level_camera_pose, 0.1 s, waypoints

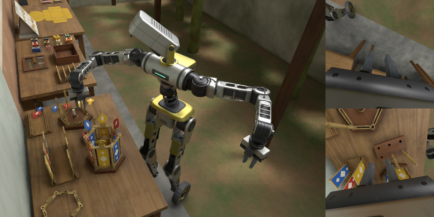R -439 986 1196, 0 100 0, 91 0 41, 29. L 431 891 732, 0 100 0, 59 0 -81, 27. Base. Camera 1233, 3 63 77, 100 -5 0
R390747549500600500591500541029 L608723433500600500559500419027 B500500500

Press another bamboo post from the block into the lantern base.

R407748542500600500591500542029 L608723433499600499559500419027 B500500501
